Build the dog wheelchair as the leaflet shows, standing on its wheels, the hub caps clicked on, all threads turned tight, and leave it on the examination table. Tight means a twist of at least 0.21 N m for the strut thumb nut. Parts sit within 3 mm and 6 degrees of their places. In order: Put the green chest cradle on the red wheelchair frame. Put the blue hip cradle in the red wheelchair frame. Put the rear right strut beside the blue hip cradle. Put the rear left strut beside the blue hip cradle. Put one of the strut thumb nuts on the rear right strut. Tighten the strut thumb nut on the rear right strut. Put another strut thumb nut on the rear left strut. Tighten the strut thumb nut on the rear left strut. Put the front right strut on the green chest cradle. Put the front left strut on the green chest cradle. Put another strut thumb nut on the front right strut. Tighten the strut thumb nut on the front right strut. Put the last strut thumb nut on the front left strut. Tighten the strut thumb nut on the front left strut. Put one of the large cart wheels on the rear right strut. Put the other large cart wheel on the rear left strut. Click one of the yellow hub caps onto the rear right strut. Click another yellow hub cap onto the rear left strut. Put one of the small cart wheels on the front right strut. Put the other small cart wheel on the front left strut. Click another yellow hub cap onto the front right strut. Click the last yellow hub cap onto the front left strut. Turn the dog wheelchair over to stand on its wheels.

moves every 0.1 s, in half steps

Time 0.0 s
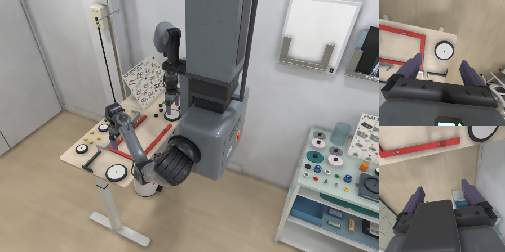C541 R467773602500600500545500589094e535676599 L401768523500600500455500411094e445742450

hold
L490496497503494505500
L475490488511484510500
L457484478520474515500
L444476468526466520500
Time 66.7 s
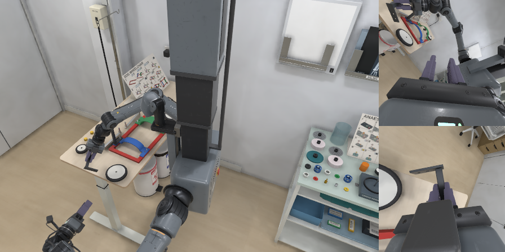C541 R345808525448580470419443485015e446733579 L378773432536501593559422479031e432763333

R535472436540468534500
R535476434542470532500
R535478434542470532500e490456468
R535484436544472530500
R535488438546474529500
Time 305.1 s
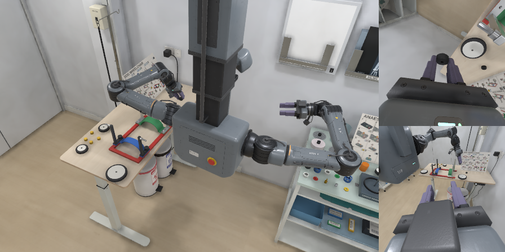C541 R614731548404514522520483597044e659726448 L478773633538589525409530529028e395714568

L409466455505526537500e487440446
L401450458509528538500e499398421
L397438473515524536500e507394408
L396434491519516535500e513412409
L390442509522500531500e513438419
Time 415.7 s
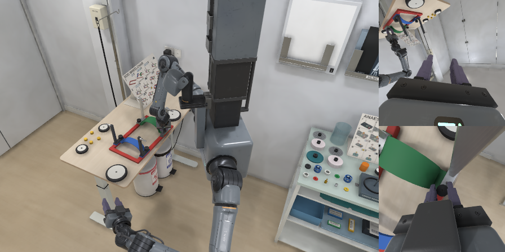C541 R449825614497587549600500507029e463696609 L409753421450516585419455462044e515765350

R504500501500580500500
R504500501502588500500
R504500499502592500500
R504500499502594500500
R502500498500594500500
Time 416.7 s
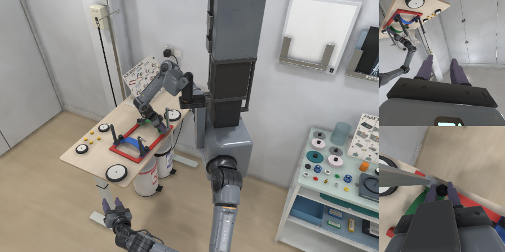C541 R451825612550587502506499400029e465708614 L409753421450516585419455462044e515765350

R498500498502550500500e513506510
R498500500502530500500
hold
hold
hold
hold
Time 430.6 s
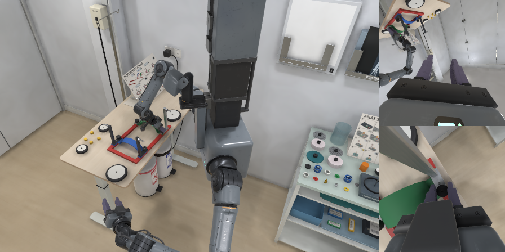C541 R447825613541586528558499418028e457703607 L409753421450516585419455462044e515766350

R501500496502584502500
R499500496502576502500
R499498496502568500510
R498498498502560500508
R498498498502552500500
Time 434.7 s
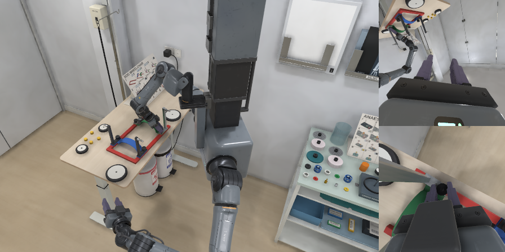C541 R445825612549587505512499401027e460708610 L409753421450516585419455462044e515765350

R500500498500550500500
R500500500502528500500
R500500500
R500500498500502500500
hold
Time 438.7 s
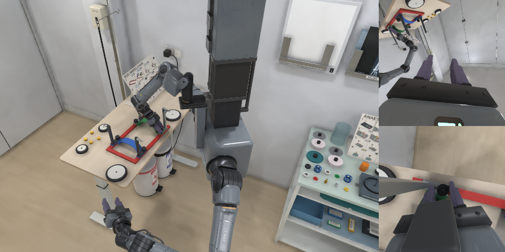C541 R445825612550587494488500401037e463711614 L409753421450516585419455462044e515766350

R500500498500502500500
hold
hold
hold
R494500501500474500500
R488500502500448500500
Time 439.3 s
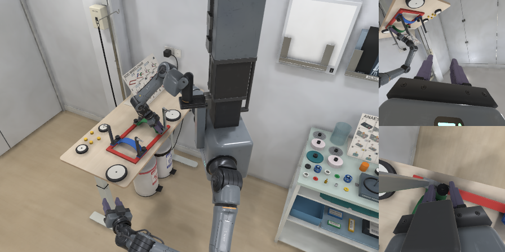C541 R444825612550587501501500400037e462710612 L409753421450516585419455462044e515766350

R490500503500434500500
R495500505500424500500
R497500506500414500500e483474475
R497500506500406500500
R497498508500398500500
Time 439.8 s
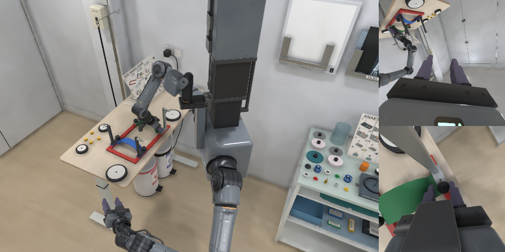C541 R443826613534587536573500432037e455703604 L409753421450516585419455462044e515766350

R495498507500394500500
R493500505500396500500
R494500501500402502487
R492498501500412502500
R492498501500422500500
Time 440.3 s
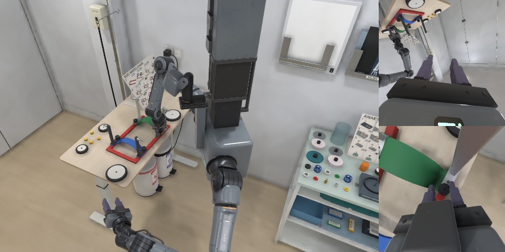C541 R442825614491587549598500518037e458695604 L409753421450516585419455462044e515766350

R492500499500432500500
R492500497500446502500
R498500500500488500500
R500500500500530500500
R502500500500554500496e465516479
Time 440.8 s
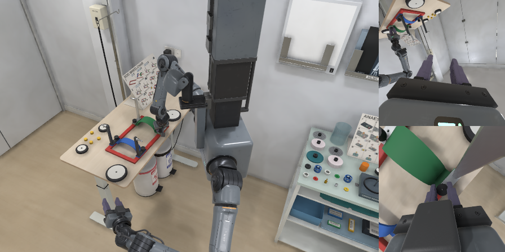C541 R441825614484587547595500531027e463694607 L409753421450516585419455462044e515766350

R502500500500564500500
R504500501500572500500
R504500501500580500500
R504500501500586500500
R506500499500592500500
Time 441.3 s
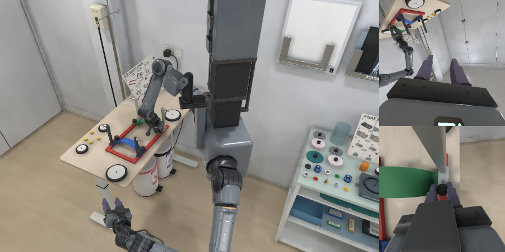C541 R442825613520587545591500459027e455699603 L409753421450516585419455462044e515765350

R506500499500596500500
R505500497500596500500
R505500497502590500500
R505500497502584500500
R503500496500576500500
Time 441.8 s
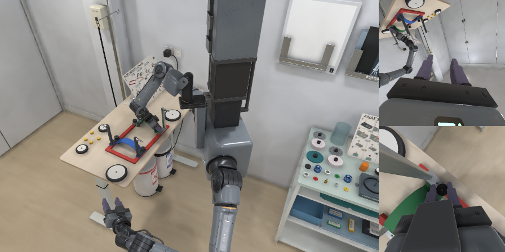C541 R443825612547587515530500405027e457706607 L409753421450516585419455462044e515765350

R503500496500568500510
R502500498500558498500
R500500498500550498500e512506512
R500500498502530500500
R502500500502510500500
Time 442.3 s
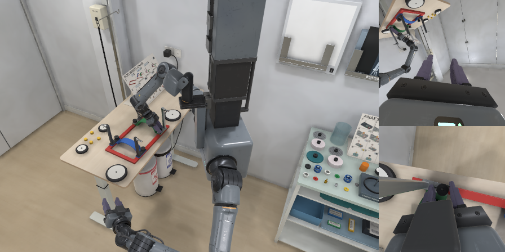C541 R444825612549587494488500401037e461710612 L409753421450516585419455462044e515766350

hold
hold
hold
hold
R500500502500474500500
R500500502500448500500
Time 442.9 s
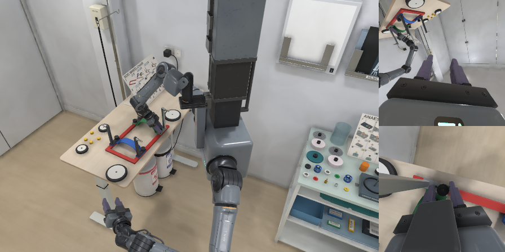C541 R444825612550587501501500400037e460709611 L409753421450516585419455462044e515766350

R498500502500434500500
R499500504500426500500
R499500506500416500500
R497498506500406500500
R495498505500398500500
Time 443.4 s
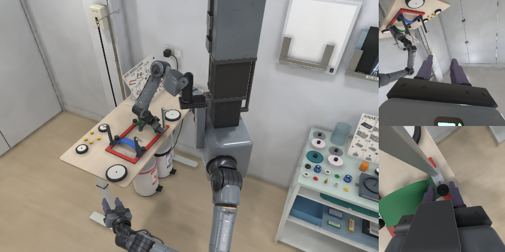C541 R443825613534587536573500432037e453701602 L409753421450516585419455462044e515766350

R495500503500394500500e505478495
R496500501500396500500e522490517
R494500501500402500487
R494500501500412500500
R494500499500420500500
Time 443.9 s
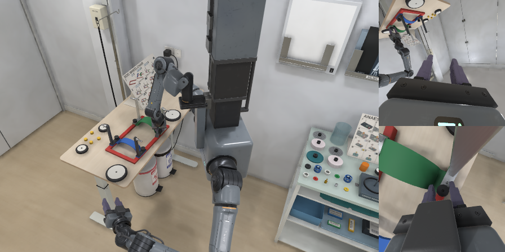C541 R442826613492587549598499518037e458696604 L409753421450516585419455462044e515766350

R496500499500430500500
R496500499500446502500
R498500502500488502500
R500500502500530500500
R502500502500554500493
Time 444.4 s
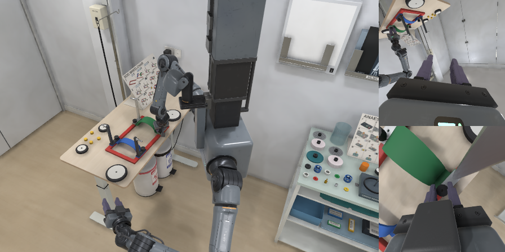C541 R442826613484587547595500532029e463694608 L409753421450516585419455462044e515766350

R502500502500564500504e463518477
R502500502500572500500
R502500500500580500500
R504500501500588500500
R504500499502592500500
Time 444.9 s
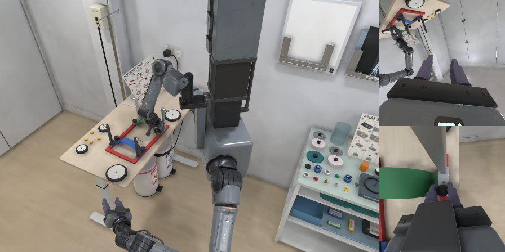C541 R443826613521587545591500459029e456699604 L409753421450516585419455462044e515766350

R504500499502596500500
R503500496500594500500
R503500496500590500500
R501500496500584500500
R501500496502576500500
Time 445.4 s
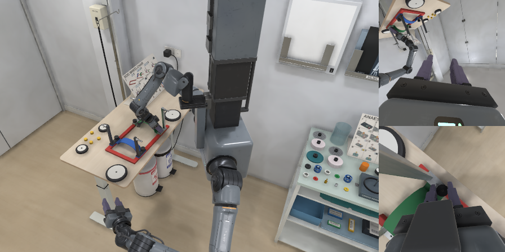C541 R444826612548587515531499405029e457707607 L409753421450516585419455462044e515766350

R498500498502568500510
R498500498502560500508e518512519
R498500498500552500500
R498500500500532500500
hold
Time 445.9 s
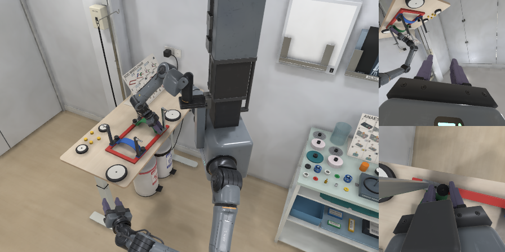C541 R444826612550587493488499401037e461711612 L409753421450516585419455462044e515766350

hold
hold
R500498500
hold
hold
hold
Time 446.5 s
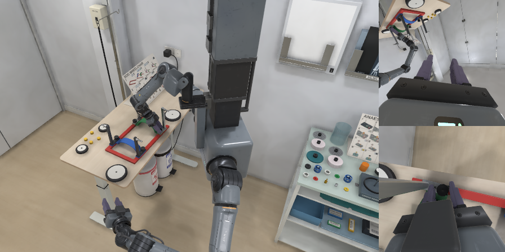C541 R444825612550587493488500401037e461710612 L409753421450516585419455462044e515766350

R494500501500474500500
R488500500500448500500
R490500501500434500500
R495502503500426500500
R499500506502416500500
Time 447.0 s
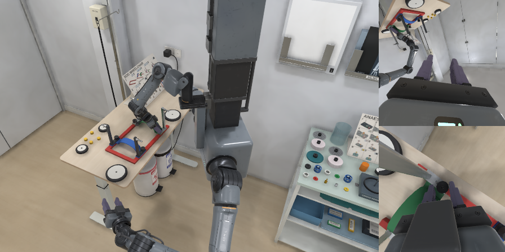C541 R442826612547587517535499406037e454706605 L409753421450516585419455462044e515766350

R497500506500406500500
R495500505500398500500
R495498505500394502500e510476499
R493498505500396500500e522484517
R493500505500400500487
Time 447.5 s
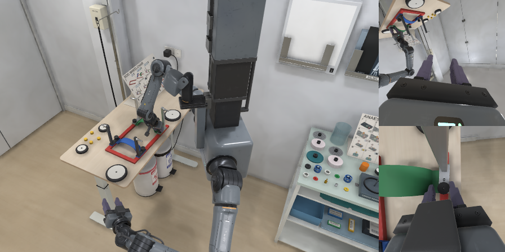C541 R441826613512587548597499476037e454698602 L409753421450516585419455462044e515765350

R492500501500410502500
R492498499500422502500
R492498499500432500500
R492500499500446500500
R496500499500488500500
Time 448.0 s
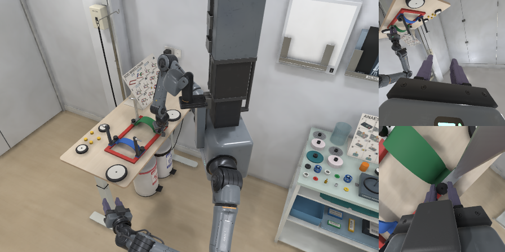C541 R440826613478587544589500545029e464693608 L409753421450516585419455462044e515765350

R500500500500530500500
R500500502500554500493
R502500502500564500504e463518475
R504500503502572500500
R504500501502580500500
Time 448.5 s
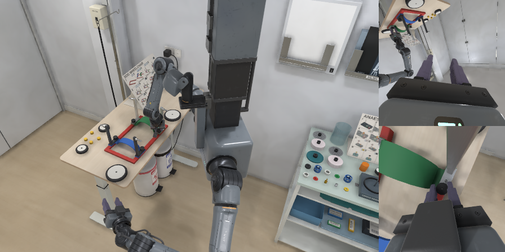C541 R440826613501587550600500499028e457697604 L409753421450516585419455462044e515766350

R506500501500586500500
R506500499500592500500
R508500499500594500500
R506500497502594500500
R506500497502590498500
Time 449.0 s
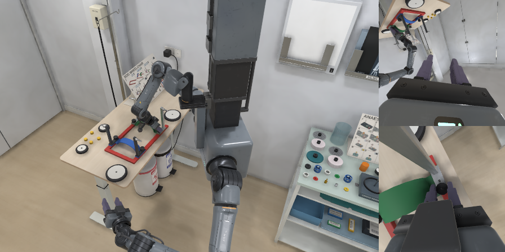C541 R441826613538587532564500423028e454704604 L409753421450516585419455462044e515765350

R505500497500584500500
R505500497500574500500
R504500499500564500510
R502500498500558498508
R502500498500550498500
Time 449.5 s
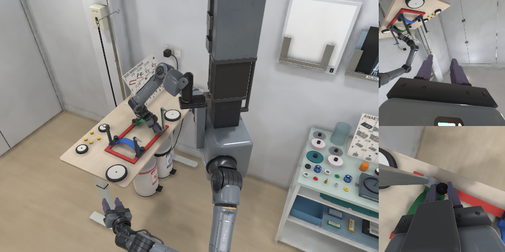C541 R442826612550587500500499400028e459710610 L409753421450516585419455462044e515765350

R502500498500528500500
hold
hold
R498500500502500500500
hold
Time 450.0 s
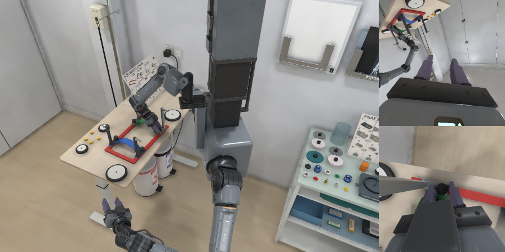C541 R442826611549587494488500401036e461711612 L409753421450516585419455462044e515765350

hold
R500500502500474500500
R500500502500448500500
R500500502500434500500
R499500504500426500500
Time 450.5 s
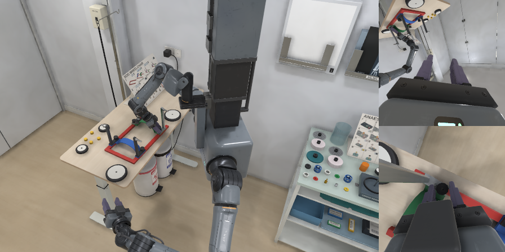C541 R442826612549587510521500402036e457708608 L409753421450516585419455462044e515765350

R499500506500414500500
R497500506500404500500
R495500503500398500500
R494498503500394500500
R494498503500398500500
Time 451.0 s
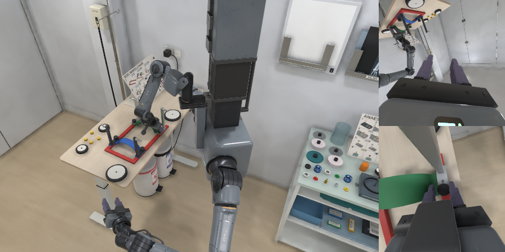C541 R441826613521587545591500458036e453699601 L409753421450516585419455462044e515765350

R494500501500402500488
R494500501500410500500
R494500499500422500500
R496500499500432500500
R496500499500446502500
